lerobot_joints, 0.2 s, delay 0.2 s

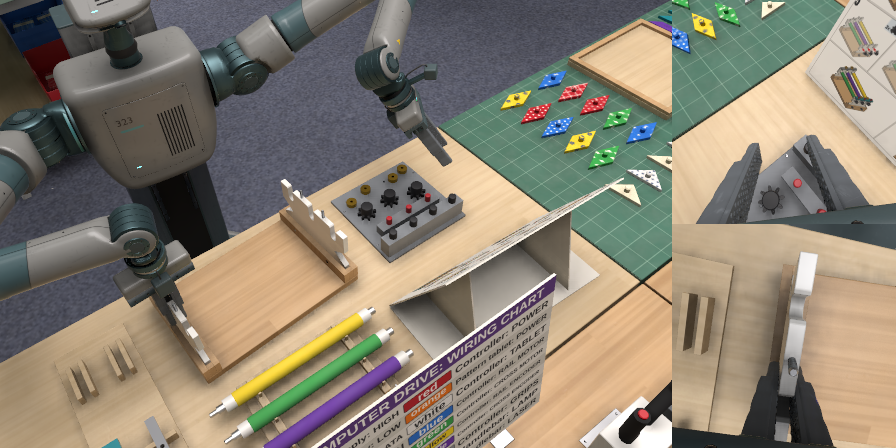R joints 100 34 -90 116 -80 91 -108, 521 -126 941, 0 0 -100, -16 99 0, 12. L joints -14 114 19 130 77 -86 -66, 485 534 1019, 32 46 -83, 89 -45 9, 53. Torso joints 605. Base. Camera 1225 -96 1902, -59 28 -76, 49 87 -6
{"right_j1.pos": 100.4, "right_j2.pos": 34.4, "right_j3.pos": -90.1, "right_j4.pos": 116.0, "right_j5.pos": -80.1, "right_j6.pos": 91.5, "right_j7.pos": -107.5, "right_grip.pos": 9, "left_j1.pos": -13.6, "left_j2.pos": 113.7, "left_j3.pos": 19.5, "left_j4.pos": 130.2, "left_j5.pos": 77.1, "left_j6.pos": -86.4, "left_j7.pos": -65.8, "left_grip.pos": 41, "t1.pos": 605.0, "forward.pos": 0.0, "left.pos": 0.0, "turn_left.pos": 0.0}

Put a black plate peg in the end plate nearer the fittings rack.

{"right_j1.pos": 100.5, "right_j2.pos": 34.5, "right_j3.pos": -90.0, "right_j4.pos": 116.2, "right_j5.pos": -80.0, "right_j6.pos": 91.3, "right_j7.pos": -107.4, "right_grip.pos": 0, "left_j1.pos": -6.9, "left_j2.pos": 103.5, "left_j3.pos": 14.0, "left_j4.pos": 137.5, "left_j5.pos": 61.8, "left_j6.pos": -85.6, "left_j7.pos": -78.9, "left_grip.pos": 36, "t1.pos": 604.3, "forward.pos": 0.0, "left.pos": 0.0, "turn_left.pos": 0.0}
